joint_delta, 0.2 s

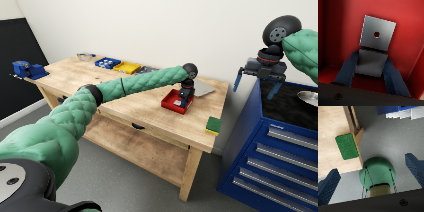R joints 78 31 -60 108 87 -116 73, 720 -69 243, 0 0 -100, 0 -100 0, 110. L joints 67 42 -68 98 73 -98 138, 816 215 18, 0 0 -100, 100 -6 0, 42. Torso joints 656. Camera 142 41 546, 69 36 -63, 46 -89 0

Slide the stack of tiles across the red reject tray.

L504504505503505494498488
